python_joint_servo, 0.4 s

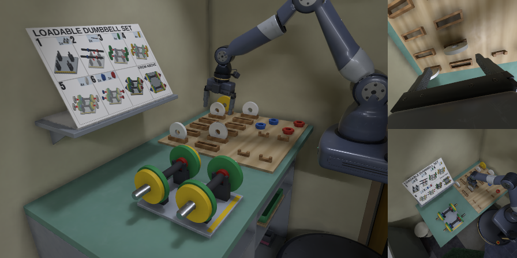R joints -11 44 76 -1 53 102, 572 99 170, 15 1 -99, -99 1 -15, 110. Torso joints 551. Base. Camera 25 1067 517, 53 -76 -37, -83 -56 -3
arm.servo_j([-0.194, 0.761, 1.323, -0.022, 0.926, 1.783])
arm.gripper.move(0.110)
torso.move(0.551)
base.move(0.000, 0.000, 0.000)

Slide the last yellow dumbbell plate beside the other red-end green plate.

arm.servo_j([-0.010, 0.763, 1.321, -0.001, 0.847, 1.585])
